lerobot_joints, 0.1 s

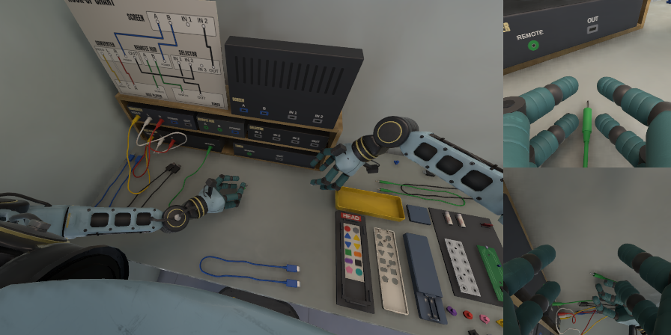R joints 72 39 -85 86 101 -65 -147, 501 -70 916, -7 50 -87, -99 -13 0, 50, tips 18 -33 131, 19 33 131, -19 33 131, -19 -33 131. L joints 9 66 -65 116 -73 -27 -149, 431 164 845, 81 -49 -32, -51 -86 0, 14, tips 19 16 131, 19 -15 131, -19 -15 131, -19 15 131. Torso joints 732. Base. Head 17 54. Camera 123 22 1422, 55 17 -82, 29 -96 0
{"right_j1.pos": 72.1, "right_j2.pos": 38.5, "right_j3.pos": -84.9, "right_j4.pos": 86.2, "right_j5.pos": 101.4, "right_j6.pos": -64.6, "right_j7.pos": -147.0, "right_grip.pos": 45, "right_thumb_x.pos": 18.3, "right_thumb_y.pos": -33.3, "right_thumb_z.pos": 130.9, "right_index_x.pos": 18.6, "right_index_y.pos": 33.0, "right_index_z.pos": 131.1, "right_middle_x.pos": -18.6, "right_middle_y.pos": 32.9, "right_middle_z.pos": 131.2, "right_ring_x.pos": -18.6, "right_ring_y.pos": -32.6, "right_ring_z.pos": 131.2, "left_j1.pos": 8.9, "left_j2.pos": 65.8, "left_j3.pos": -65.5, "left_j4.pos": 115.8, "left_j5.pos": -72.6, "left_j6.pos": -27.2, "left_j7.pos": -149.2, "left_grip.pos": 13, "left_thumb_x.pos": 18.5, "left_thumb_y.pos": 15.6, "left_thumb_z.pos": 130.7, "left_index_x.pos": 18.6, "left_index_y.pos": -15.0, "left_index_z.pos": 130.9, "left_middle_x.pos": -18.6, "left_middle_y.pos": -15.2, "left_middle_z.pos": 130.6, "left_ring_x.pos": -18.6, "left_ring_y.pos": 15.2, "left_ring_z.pos": 130.6, "t1.pos": 732.4, "forward.pos": 0.0, "left.pos": 0.0, "turn_left.pos": 0.0, "pan.pos": 17.1, "tilt.pos": 54.5}

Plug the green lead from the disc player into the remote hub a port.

{"right_j1.pos": 72.1, "right_j2.pos": 38.5, "right_j3.pos": -84.9, "right_j4.pos": 86.2, "right_j5.pos": 101.4, "right_j6.pos": -64.6, "right_j7.pos": -147.0, "right_grip.pos": 45, "right_thumb_x.pos": 18.2, "right_thumb_y.pos": -32.8, "right_thumb_z.pos": 131.2, "right_index_x.pos": 18.6, "right_index_y.pos": 33.3, "right_index_z.pos": 131.1, "right_middle_x.pos": -18.6, "right_middle_y.pos": 32.9, "right_middle_z.pos": 131.3, "right_ring_x.pos": -18.6, "right_ring_y.pos": -33.0, "right_ring_z.pos": 131.2, "left_j1.pos": 10.0, "left_j2.pos": 65.2, "left_j3.pos": -65.6, "left_j4.pos": 114.6, "left_j5.pos": -72.1, "left_j6.pos": -24.8, "left_j7.pos": -149.8, "left_grip.pos": 12, "left_thumb_x.pos": 18.5, "left_thumb_y.pos": 15.6, "left_thumb_z.pos": 131.7, "left_index_x.pos": 18.6, "left_index_y.pos": -16.0, "left_index_z.pos": 130.9, "left_middle_x.pos": -18.6, "left_middle_y.pos": -15.2, "left_middle_z.pos": 131.6, "left_ring_x.pos": -18.6, "left_ring_y.pos": 15.2, "left_ring_z.pos": 131.7, "t1.pos": 732.5, "forward.pos": 0.0, "left.pos": 0.0, "turn_left.pos": 0.0, "pan.pos": 17.0, "tilt.pos": 54.5}
